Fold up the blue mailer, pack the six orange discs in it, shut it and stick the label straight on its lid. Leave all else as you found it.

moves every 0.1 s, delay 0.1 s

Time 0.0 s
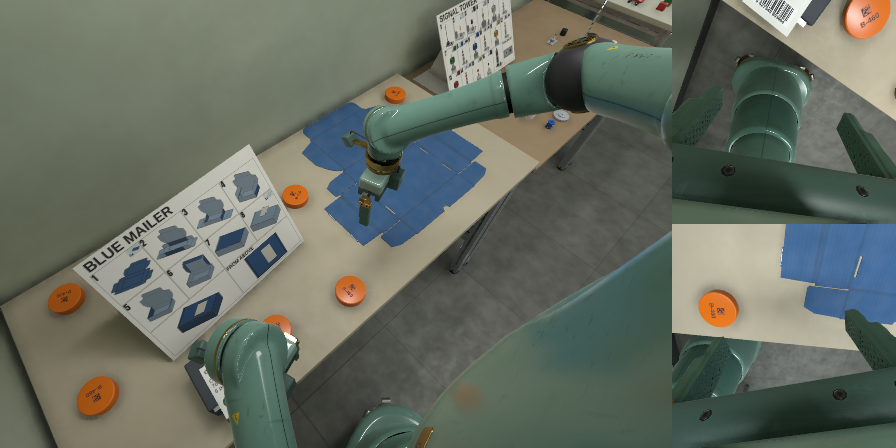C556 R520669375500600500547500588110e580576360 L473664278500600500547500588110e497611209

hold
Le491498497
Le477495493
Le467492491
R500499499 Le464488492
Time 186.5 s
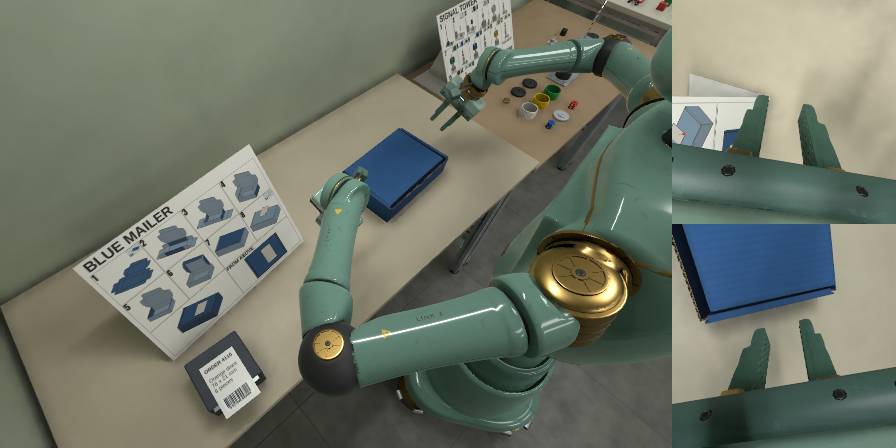C556 R567684456459591508430463561030e662632461 L493682369485591539570538439030e497624276

B483548546
B483550547
R501499500 B483551548
B483549547
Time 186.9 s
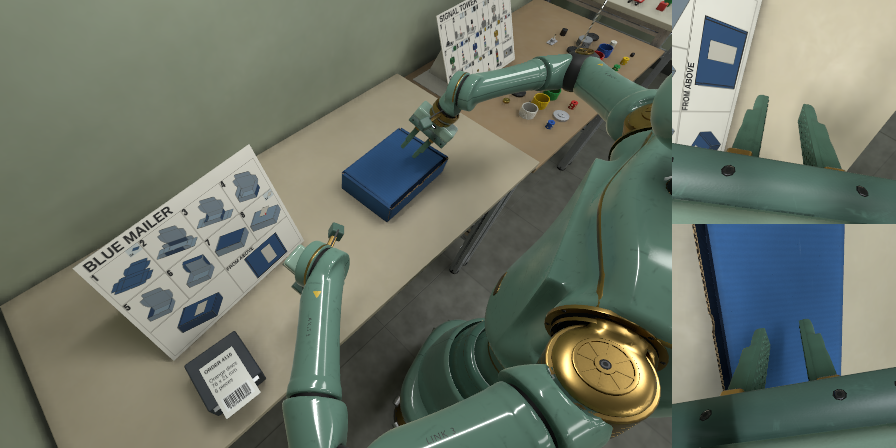C556 R544684427458591503423463551030e637632445 L482682331480591537577538449030e498624239

B484547545
B485543541
B487539536
B489533531
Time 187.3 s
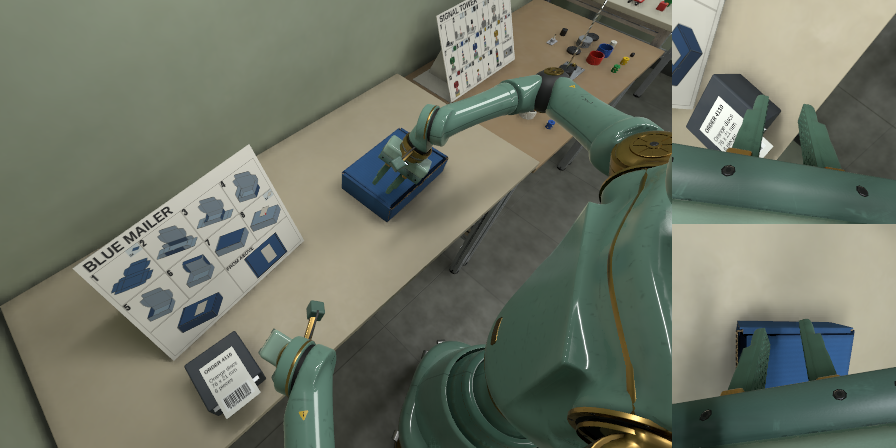C556 R522684392458591497416463539030e610632422 L475682288475591534584538461030e506624197

B491527525
B494519518
B497511510
hold
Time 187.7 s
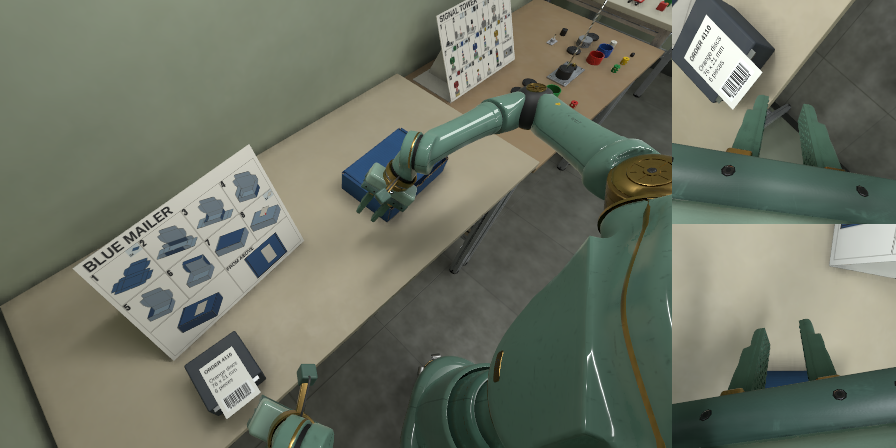C556 R514683375459591494414463534030e602632413 L474682268473591532586538467030e510624182

hold
hold
hold
hold
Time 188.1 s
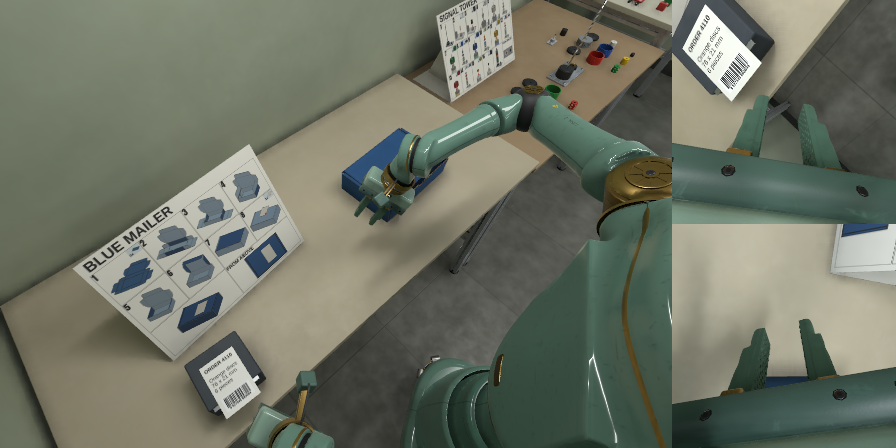C556 R514684375459591494413463534030e602632412 L474682268473591532586538467030e510624182

hold
hold
L496500499503503507496
L492500499506507513500
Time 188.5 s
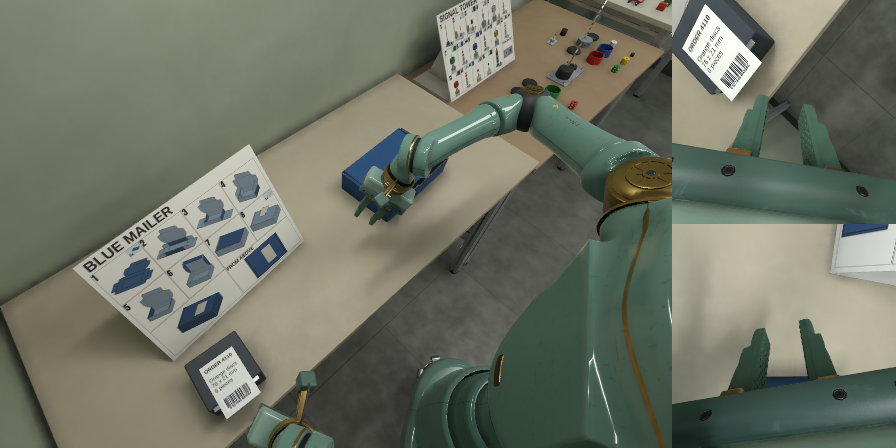C556 R514684375459591494413463534030e602632412 L474682268473591532586538467030e510624182

L491500498508508516500
L491499499508508517506
L490500499508508517500
L490500499508508517500
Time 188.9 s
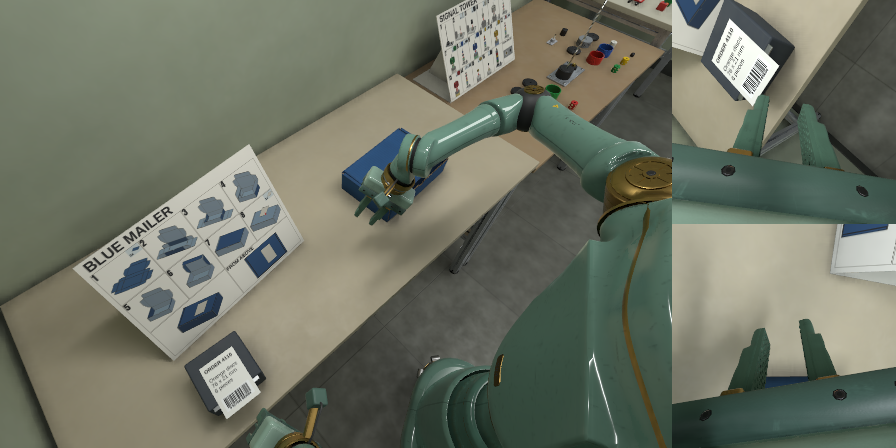C556 R514684375459591494413463534030e602632413 L470683268458580544572558463026e515627176

L490499498509508517500
L491499498509508517500
L491499498508508516500
L491499499508508517500
